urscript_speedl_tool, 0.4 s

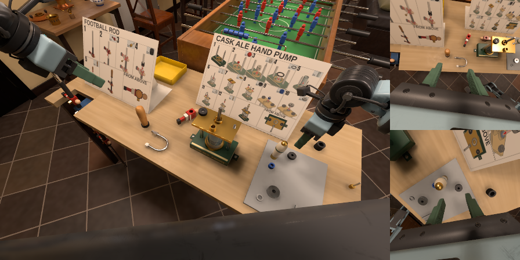R 341 454 294, 0 100 0, 73 0 68, 49. L -250 257 346, 32 87 39, 77 0 -64, 60. Base. Camera 582, 0 81 59, 100 0 0

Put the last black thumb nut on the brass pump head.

speedl(in_tool([-0.020, 0.031, 0.149, 0.01, 0.00, -0.40]), a=5) # right
rq_move(149) # right
speedl(in_tool([0.000, 0.000, 0.000, 0.00, 0.00, 0.00]), a=5) # left
rq_move(117) # left
set_base([0.000, 0.000, 0.000])
